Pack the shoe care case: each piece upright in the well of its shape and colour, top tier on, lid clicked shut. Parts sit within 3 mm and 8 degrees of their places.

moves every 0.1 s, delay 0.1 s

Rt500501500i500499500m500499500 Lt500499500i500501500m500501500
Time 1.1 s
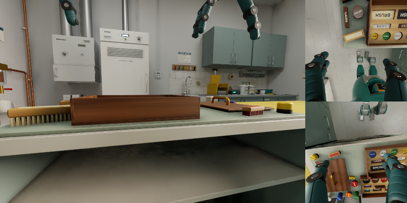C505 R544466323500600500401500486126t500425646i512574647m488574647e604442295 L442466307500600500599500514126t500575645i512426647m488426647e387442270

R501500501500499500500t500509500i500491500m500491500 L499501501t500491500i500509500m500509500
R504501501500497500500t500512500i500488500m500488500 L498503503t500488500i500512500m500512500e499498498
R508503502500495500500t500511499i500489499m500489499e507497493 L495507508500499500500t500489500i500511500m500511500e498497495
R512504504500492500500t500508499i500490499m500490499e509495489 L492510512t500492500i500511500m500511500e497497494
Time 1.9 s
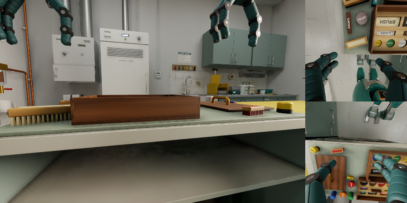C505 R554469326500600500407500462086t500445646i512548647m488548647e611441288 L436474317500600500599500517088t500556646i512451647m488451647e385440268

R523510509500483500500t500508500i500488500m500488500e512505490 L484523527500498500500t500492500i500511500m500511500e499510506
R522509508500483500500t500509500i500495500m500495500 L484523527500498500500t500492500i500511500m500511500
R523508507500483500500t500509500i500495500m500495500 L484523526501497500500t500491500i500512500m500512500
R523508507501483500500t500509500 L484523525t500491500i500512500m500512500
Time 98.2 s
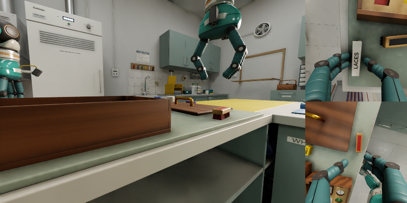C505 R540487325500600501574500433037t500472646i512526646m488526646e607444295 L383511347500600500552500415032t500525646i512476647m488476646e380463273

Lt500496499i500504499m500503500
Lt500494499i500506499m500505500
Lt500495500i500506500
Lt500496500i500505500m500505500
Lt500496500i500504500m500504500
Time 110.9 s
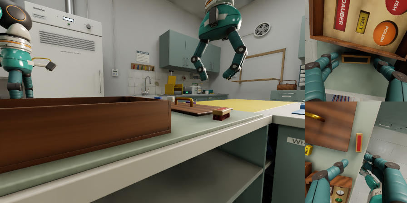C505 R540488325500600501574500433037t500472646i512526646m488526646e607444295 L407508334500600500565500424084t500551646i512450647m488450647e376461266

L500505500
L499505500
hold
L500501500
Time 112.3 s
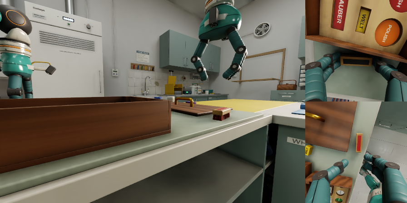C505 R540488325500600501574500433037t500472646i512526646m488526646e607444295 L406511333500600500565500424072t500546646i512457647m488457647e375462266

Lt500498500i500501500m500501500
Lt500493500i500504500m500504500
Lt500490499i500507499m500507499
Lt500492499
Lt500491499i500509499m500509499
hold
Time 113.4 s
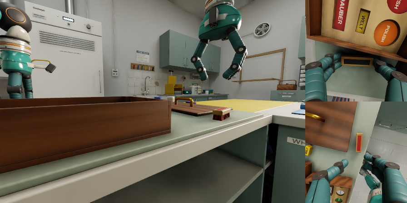C505 R540488325500600501574500433037t500472646i512526646m488526646e607444295 L406509334500600500565500424070t500545645i512459646m488459646e376461266

L500479501
L500475501
L499478500
L499480500
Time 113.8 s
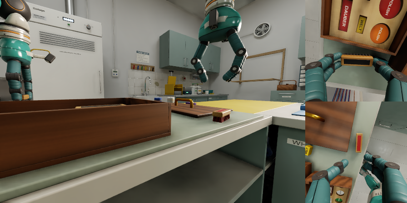C504 R535486324500600500573500432037t500472646i512526646m488526646e602441293 L402496334500600500564500423070t500545645i512459646m488459646e372454267

L500487499
L500492500
L500496500
hold
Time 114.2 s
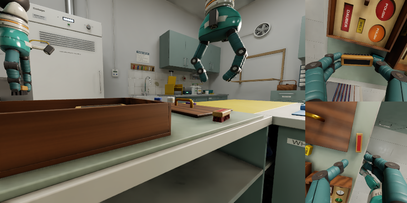C504 R535486323500600501573500432037t500472646i512526646m488526646e602441293 L402492333500600500564500423070t500545645i512459646m488459646e372453267

hold
hold
B500500495
B500500482
B500499464
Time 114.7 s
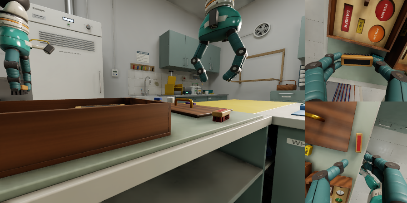C504 R536485323500600501573500431037t500472646i512526646m488526646e604441291 L403492334500600500563500423070t500545645i512459646m488459646e374453270

B499498449
B499498441
B499499442
B499499448
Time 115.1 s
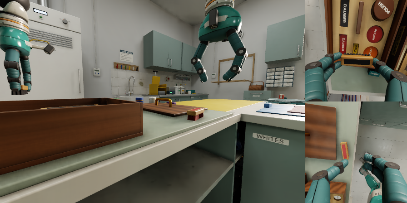C505 R546490322500600501571500429037t500472646i512526646m488526646e614445287 L414496337500600500561500421070t500545645i512459646m488459646e383457275

B500499462
B500500480
hold
hold
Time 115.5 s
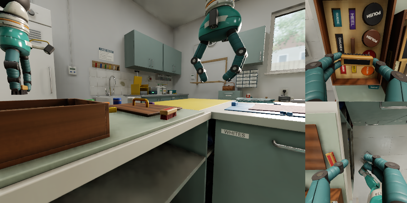C505 R541490322500600501573501431037t500472646i512526646m488526646e607446290 L408497333500600500563500422070t500545645i512459646m488459646e377458267

hold
hold
hold
hold
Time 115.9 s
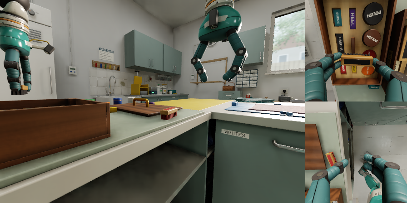C505 R540491324500600501574500433037t500472646i512526646m488526646e607446294 L406497331500600500565500424070t500545645i512459646m488459646e378458265

hold
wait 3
L500500500500498500500
L500500501500496500500
L499500502500494500500
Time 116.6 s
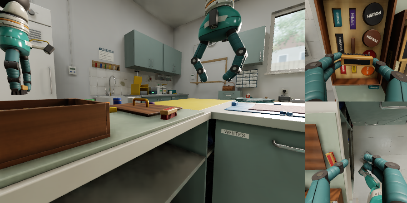C505 R540491324500600501574500433037t500472646i512526646m488526646e607446294 L406497331500600500567500426070t500545645i512459646m488459646e378458265

L499500503500491500500
L499500504500488500500
L498501505500485500500
L498501506500484500500
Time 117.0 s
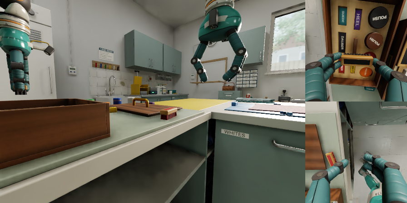C505 R540491324500600501574500433037t500472646i512526646m488526646e607446294 L406497333500600500578500437070t500545645i512459646m488459646e379458266

L498501506500484500500
L498501505500483500500
L498501504500483500500
L498501505501483500500
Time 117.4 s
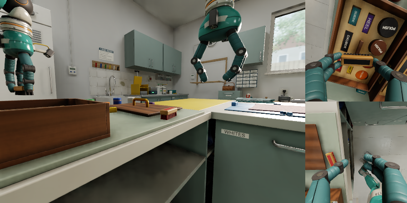C505 R540491324500600501574500433037t500472646i512526646m488526646e607446294 L405498335500600500591500459070t500545645i512459646m488459646e380458267

L498501506501483500500
L498501505500484500500
L499500505500484500500
L498501505500483500500
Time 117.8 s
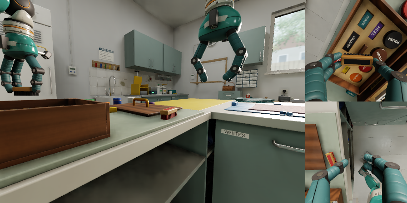C505 R540491324500600501574500433037t500472646i512526646m488526646e607446294 L404498337500600500599500483070t500545645i512459646m488459646e381459269

L497501505500483500500
L497501505500483500500
L498501505500483500500
L499501505500484500500
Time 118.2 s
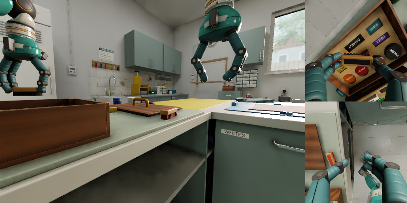C505 R540491324500600501574500433037t500472646i512526646m488526646e607446294 L403498340500600500600500510070t500545645i512459646m488459646e382459270

L499500504500484500500
L498501504500483501500
L498502504500483501500
L499502504500483500500
